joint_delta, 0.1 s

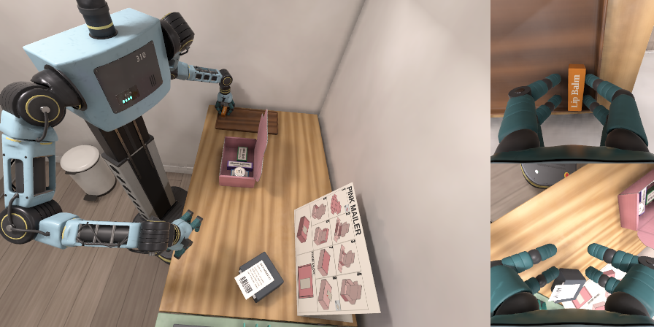R joints 15 43 -28 103 67 -83 -62, 422 -185 184, -1 44 -90, -1 90 44, 36, tips 19 -26 111, 19 26 111, -19 26 110, -19 -26 111. L joints -41 9 52 89 39 -71 -31, 53 543 24, 0 0 -100, -91 -41 0, 32, tips 19 24 131, 19 -24 131, -19 -25 131, -19 24 131. Torso joints 887. Base. Camera 689 -361 950, -28 54 -79, 85 53 6

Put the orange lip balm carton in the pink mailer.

R500500500500500500500499t500500499i500500499m500499500r500500499 L501501499498499501500501t500500500i500499500m500500500r500501500 B500500500
